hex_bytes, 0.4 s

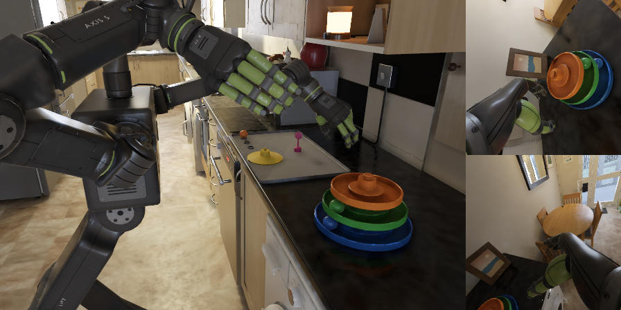R 62 97 527, 76 61 22, 28 0 -96, 96, tips 15 -12 123, 21 106 124, 4 106 125, -13 107 122, -28 104 102. L 296 322 917, 42 88 23, -55 4 84, 58, tips 15 -10 124, 24 -83 125, 6 -83 125, -10 -41 65, -22 -40 58. Base. Camera 528, 0 37 93, 100 1 0

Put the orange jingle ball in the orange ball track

800800800800800800000800800800800800800800800800800800800800800800729CA28546E57DE5EC67780080080080080080080080080080080C80A80B811818800800800
